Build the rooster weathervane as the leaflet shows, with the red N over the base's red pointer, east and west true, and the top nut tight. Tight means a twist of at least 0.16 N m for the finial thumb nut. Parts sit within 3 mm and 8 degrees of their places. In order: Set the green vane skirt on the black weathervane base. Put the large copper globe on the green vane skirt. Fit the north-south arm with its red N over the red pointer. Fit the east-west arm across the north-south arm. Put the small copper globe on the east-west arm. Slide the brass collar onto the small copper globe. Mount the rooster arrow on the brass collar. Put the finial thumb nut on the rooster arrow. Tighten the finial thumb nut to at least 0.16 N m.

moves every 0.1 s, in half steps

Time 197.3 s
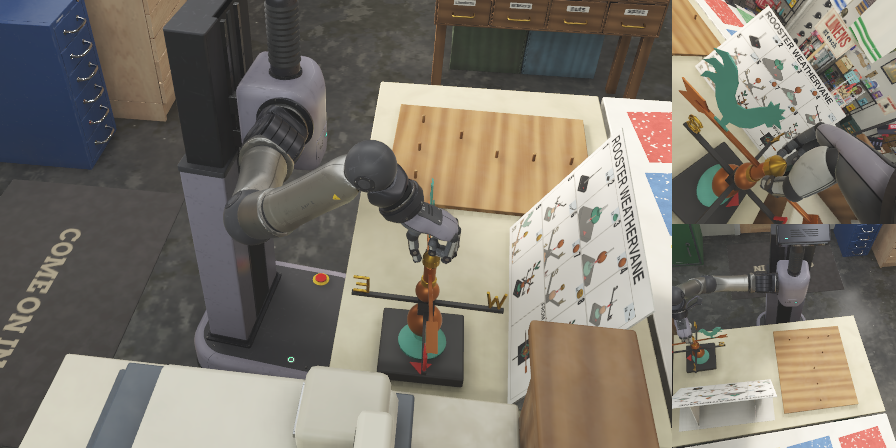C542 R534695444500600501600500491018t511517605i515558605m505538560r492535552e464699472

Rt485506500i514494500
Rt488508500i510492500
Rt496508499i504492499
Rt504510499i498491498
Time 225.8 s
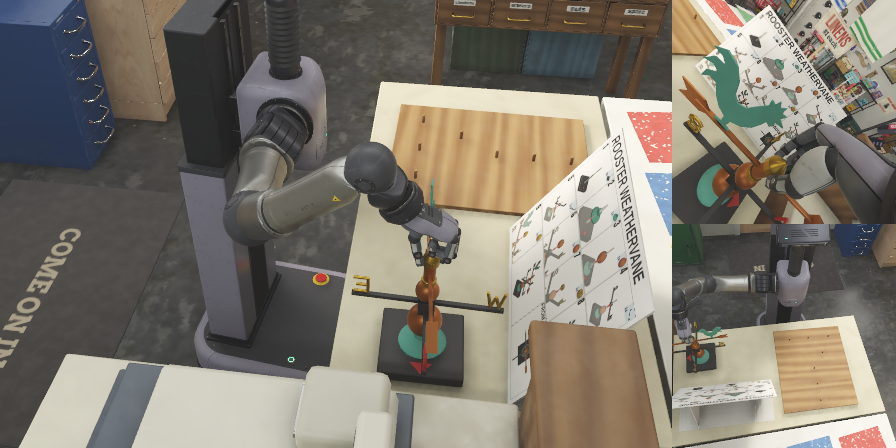C542 R534695444500600501600500491012t509521605i514553605m505538560r492535552e463700472

hold
Rt504499500i499502500
R501498503t503496500i499505500
Rt501496500
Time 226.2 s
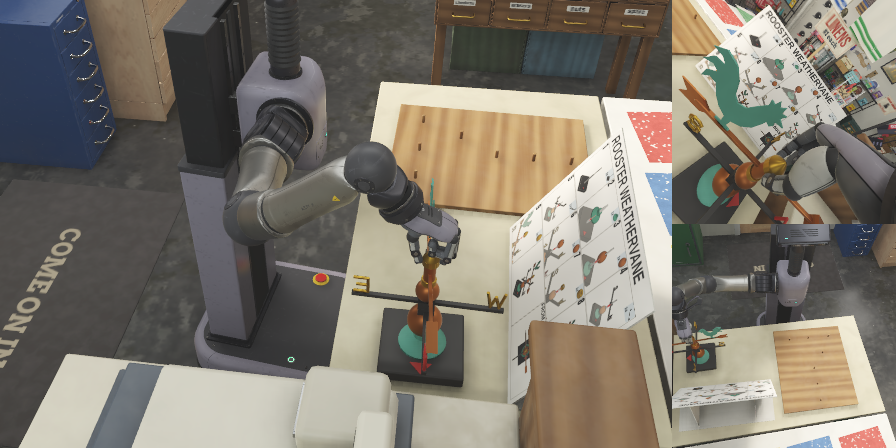C542 R534695444500600501600500491016t513519605i513556605m505538560r492535552e463700472

Rt495498500i504502500
Rt488502500i510499500
Rt485506500i514495500
Rt488508500i511493500
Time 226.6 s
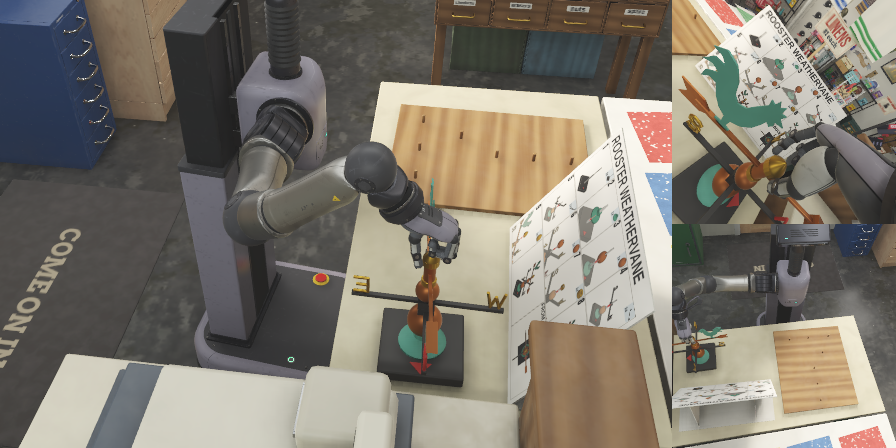C542 R534695444500600501600500491015t503519605i522556606m505538560r492535552e463700472

Rt496508499i505492499
Rt503510499i497490498
Rt508510499i494490497
Rt509506500
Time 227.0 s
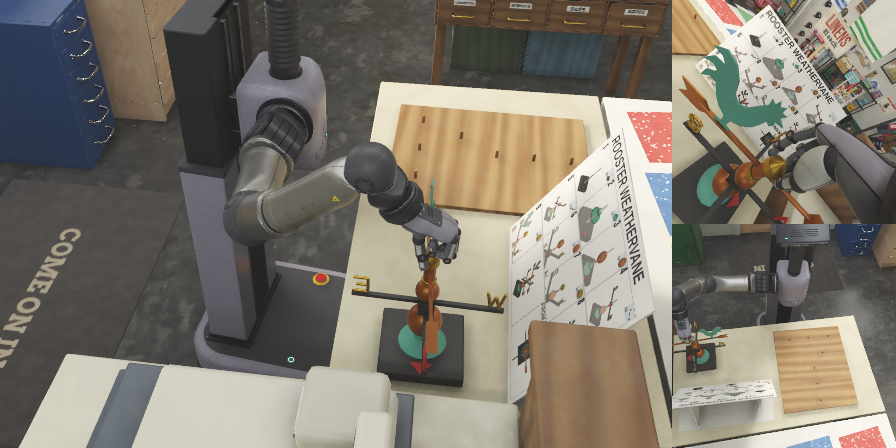C542 R534695444500600501600500491004t499527604i525548605m505538560r492535552e463700472

Ri495494498
Rt509505500i495494498
Rt509505499i494494498
Rt510506498i494494497
